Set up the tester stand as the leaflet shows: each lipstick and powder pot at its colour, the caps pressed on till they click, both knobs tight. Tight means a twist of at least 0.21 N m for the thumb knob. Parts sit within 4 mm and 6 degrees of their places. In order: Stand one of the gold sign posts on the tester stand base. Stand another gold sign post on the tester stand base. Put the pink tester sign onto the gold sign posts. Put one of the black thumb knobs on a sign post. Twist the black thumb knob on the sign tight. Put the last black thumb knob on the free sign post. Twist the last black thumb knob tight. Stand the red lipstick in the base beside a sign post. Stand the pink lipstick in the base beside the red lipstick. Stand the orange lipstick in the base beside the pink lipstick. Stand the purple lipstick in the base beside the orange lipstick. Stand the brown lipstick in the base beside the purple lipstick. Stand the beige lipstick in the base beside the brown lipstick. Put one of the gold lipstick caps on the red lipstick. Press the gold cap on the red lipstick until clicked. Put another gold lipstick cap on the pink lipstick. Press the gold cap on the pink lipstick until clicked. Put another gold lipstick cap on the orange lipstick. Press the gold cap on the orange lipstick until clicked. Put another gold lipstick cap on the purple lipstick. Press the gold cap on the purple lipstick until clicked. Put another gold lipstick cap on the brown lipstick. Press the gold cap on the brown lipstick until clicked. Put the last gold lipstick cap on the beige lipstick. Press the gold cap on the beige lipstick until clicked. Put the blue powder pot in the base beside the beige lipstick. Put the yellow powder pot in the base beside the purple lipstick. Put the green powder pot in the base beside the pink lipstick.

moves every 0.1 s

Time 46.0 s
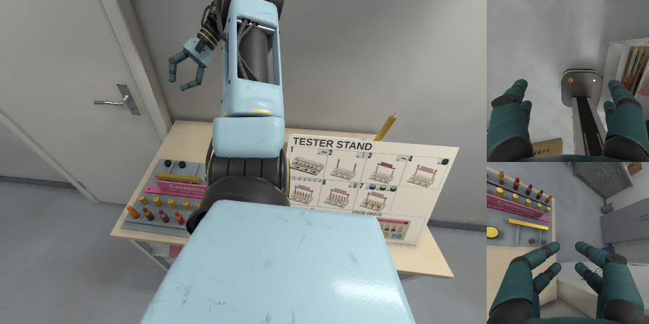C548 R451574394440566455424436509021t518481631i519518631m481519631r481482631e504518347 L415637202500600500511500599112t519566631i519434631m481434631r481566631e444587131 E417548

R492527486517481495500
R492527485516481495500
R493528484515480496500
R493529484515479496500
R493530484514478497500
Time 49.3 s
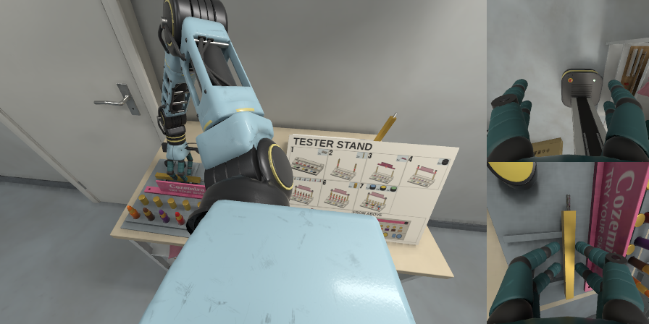C548 R446643359497596473487473405021t518481631i519518631m481519631r481482631e481526347 L415638202500600500511500599112t519566631i519434631m481434631r481566631e444587131 E417548

R501509496
hold
hold
hold
Rt500504500i500495500m500496500r500505500
hold
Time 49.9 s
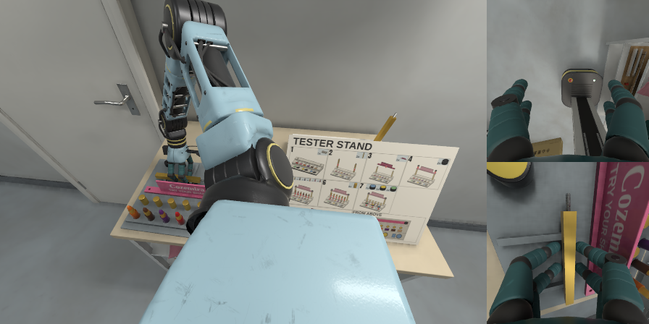C548 R446645358496596473487473405020t518482631i519518631m481518631r481482631e481528347 L415638202500600500511500599112t519566631i519434631m481434631r481566631e444587131 E417548

Rt500504500i500495500m500496500r500505500
Rt500504500m500496500r500505500
Rt500511496i500482492m500483493r500518492
Rt500522488i500466479m500467480r500534479
Rt500529481i500456465m500457467r500543465
Ri500458467m500459468r500542466
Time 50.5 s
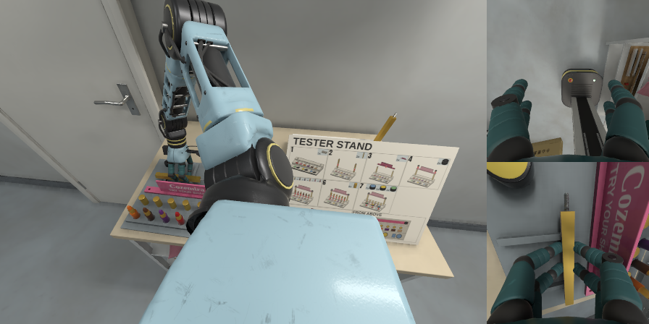C548 R446645358496596473487473405010t518487630i519513630m481513630r481487631e481528347 L415638202500600500511500599112t519566631i519434631m481434631r481566631e444587131 E417548

R501499498m500460469
Rt500527483
hold
hold
R501490499e498493496
R502479500e500485492
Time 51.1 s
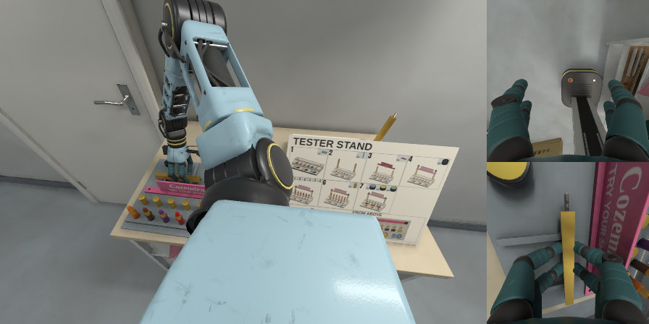C548 R446644358496596473487473405009t518487629i519513630m481513630r481488631e481527347 L415638202500600500511500599112t519566631i519434631m481434631r481566631e444587131 E417548

R504466502500498497500
R508456505499497493500
R513446509497494487500e502477487
R518439513496492482500e508481491
R521435516495491478500e513488497
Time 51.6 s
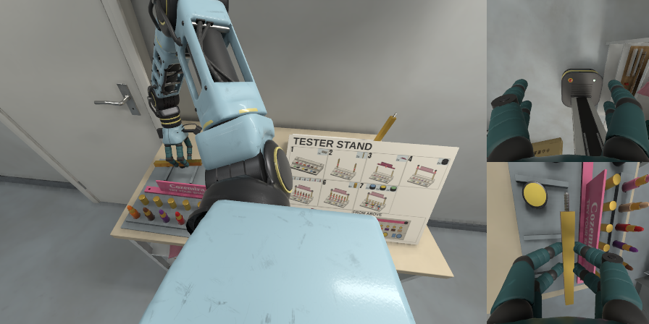C548 R449627361508595471489472405009t518487629i519513630m481513630r481488631e482517342 L415637202500600500511500599112t519566631i519434631m481434631r481566631e444587132 E417548

R523435518495490477500e514495502
R525436518495489476500e514500505
R527438518496488476500e512503506
R531441518496487477500e505501503
R535445517496487478500
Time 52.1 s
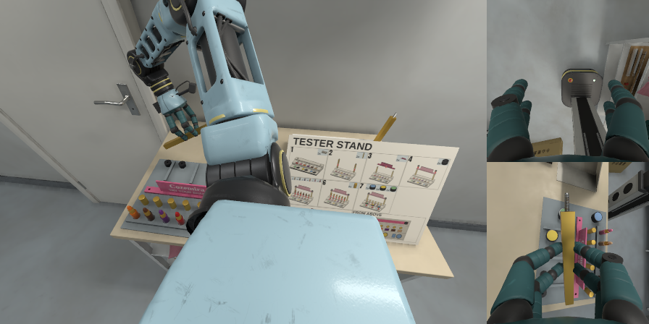C548 R461599369545584470496468405009t518488629i519513630m481513630r481488631e488516343 L415638202500600500511500599112t519566631i519434631m481434631r481566631e444587131 E417548

R540450517496485479500
R544455516496483480500
R550462516497481481500
R555468515497480483500
R561476515498480484500e522488494
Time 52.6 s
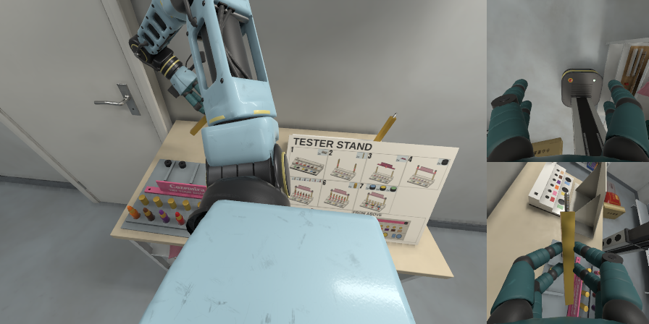C548 R481583376571568481510464407009t518488629i519513630m481513630r481488630e490511339 L415638202501600500511500599112t519566631i519434631m481434631r481566631e445587131 E417548

R565484516498480484500e526489495
R569494517500482483500e524493497
R570503517503486482500e522498501
R569512518506490481500e515504505
R566520518509494480500
